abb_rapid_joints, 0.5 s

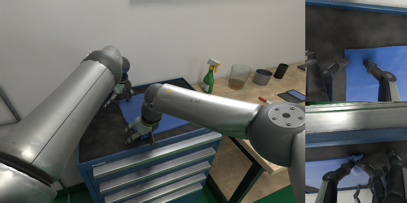R joints 97 -23 -111 57 -52 4 40, 564 286 980, 26 33 -91, -73 69 4, 0, tips 0 -13 145, 23 79 144, 0 4 147, -23 78 145. L joints 100 8 131 42 51 36 -17, 720 494 983, 13 17 -98, 72 -69 -3, 34, tips 0 26 145, 23 -99 132, 0 -25 147, -23 -98 133. Torso joints 790. Camera 134 40 1530, 72 34 -61, 43 -90 0
T_ROB_R: MoveAbsJ [96.9,-22.8,-111.2,57.3,-51.5,4.3,39.8], vmax, fine, tool0;
T_ROB_R: g_MoveTo 0.0;
T_ROB_R: Set_thumb [0.0,-13.0,144.8];
T_ROB_R: Set_index [23.0,79.2,144.4];
T_ROB_R: Set_middle [0.0,4.4,146.6];
T_ROB_R: Set_ring [-23.0,77.5,145.0];
T_ROB_L: MoveAbsJ [99.7,7.9,130.7,41.7,50.9,35.7,-17.2], vmax, fine, tool0;
T_ROB_L: g_MoveTo 33.6;
T_ROB_L: Set_thumb [0.0,26.3,144.9];
T_ROB_L: Set_index [23.0,-99.3,132.2];
T_ROB_L: Set_middle [0.0,-25.0,146.9];
T_ROB_L: Set_ring [-23.0,-98.4,133.0];
Set_torso [790.0];

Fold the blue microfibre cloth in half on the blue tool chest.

T_ROB_R: MoveAbsJ [96.5,-23.1,-111.5,56.8,-51.5,4.6,39.5], vmax, fine, tool0;
T_ROB_R: Set_thumb [0.0,4.2,137.0];
T_ROB_R: Set_index [23.0,78.1,144.8];
T_ROB_R: Set_middle [0.0,-20.0,132.3];
T_ROB_R: Set_ring [-23.0,77.5,144.9];
T_ROB_L: MoveAbsJ [99.0,8.4,131.2,40.6,50.6,36.1,-17.2], vmax, fine, tool0;
T_ROB_L: g_MoveTo 34.6;
T_ROB_L: Set_thumb [0.0,26.5,144.8];
T_ROB_L: Set_index [23.0,-102.3,129.5];
T_ROB_L: Set_middle [0.0,-25.1,146.9];
T_ROB_L: Set_ring [-23.0,-102.3,129.6];
